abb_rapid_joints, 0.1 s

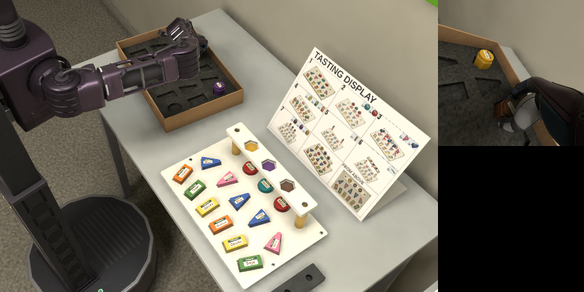R joints 86 19 -108 78 55 -48 63, 611 -2 46, 0 0 -100, 97 26 0, 34, tips 13 14 104, 20 61 105, 5 61 105, -8 34 56, -18 33 51. Torso joints 698. Base. Camera -201 -980 1119, 43 45 -78, 72 -69 0
MoveAbsJ [85.7,18.8,-107.7,77.7,54.9,-48.0,63.3], vmax, fine, tool0;
g_MoveTo 34.3;
Set_thumb [13.1,14.3,104.2];
Set_index [19.8,61.5,105.4];
Set_middle [5.1,60.9,105.4];
Set_ring [-8.3,33.8,55.9];
Set_little [-18.2,32.9,50.6];
Set_torso [698.2];
Set_base [0.0,0.0,0.0];

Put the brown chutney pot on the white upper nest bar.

MoveAbsJ [85.7,18.8,-107.7,77.8,54.9,-48.0,63.3], vmax, fine, tool0;
g_MoveTo 18.0;
Set_thumb [13.1,25.3,103.2];
Set_index [19.8,54.5,104.5];
Set_middle [5.1,56.9,104.4];
Set_ring [-8.3,33.8,53.9];
Set_little [-17.2,32.9,48.6];
Set_base [0.1,-0.1,0.0];
